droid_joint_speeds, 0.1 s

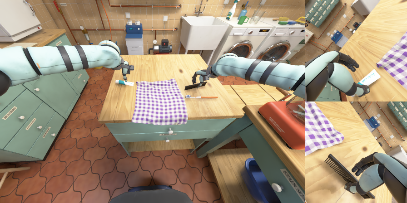R joints 97 72 -89 83 99 -48 36, 677 -294 853, 0 0 -100, 97 25 0, 28, tips 13 18 105, 18 59 105, 4 60 105. L joints 111 50 -93 80 86 -62 78, 702 109 901, 7 -1 -100, -99 10 -7, 47, tips 12 -9 104, 18 -69 105, 4 -69 106. Torso joints 142. Base. Head -3 34. Camera 220 -5 1245, 64 -4 -76, -5 -100 1

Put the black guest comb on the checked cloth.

[-0.01, 0.00, 0.00, 0.02, -0.02, 0.01, 0.02, 0.66, 0.000, 0.021, -0.001, 0.000, -0.010, 0.000, 0.000, -0.015, 0.000, 0.00, 0.00, 0.00, 0.00, 0.00, 0.00, 0.00, 0.41, 0.000, 0.000, 0.000, 0.000, 0.000, 0.000, 0.000, 0.000, 0.000, 0.000, 0.000, 0.000, 0.00, 0.00, 0.00]
